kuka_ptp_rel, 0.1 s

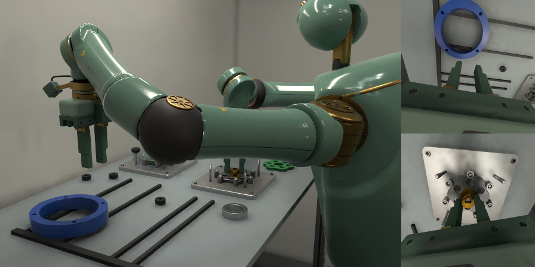R joints 106 2 -79 110 -134 127 -45, 392 54 861, 0 0 -100, -95 -30 0, 24. L joints 123 63 -82 92 153 -142 82, 542 396 958, 0 0 -100, -8 -100 0, 27. Torso joints 146. Base. Camera 5 981 1195, 45 -86 -24, -89 -46 0

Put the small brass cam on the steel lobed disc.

R: PTP_REL {A1 -0.16, A2 0.03, A3 -0.12, A4 0.08, A5 -0.11, A6 -0.12, A7 0.09}
R: GRIP(0.0)
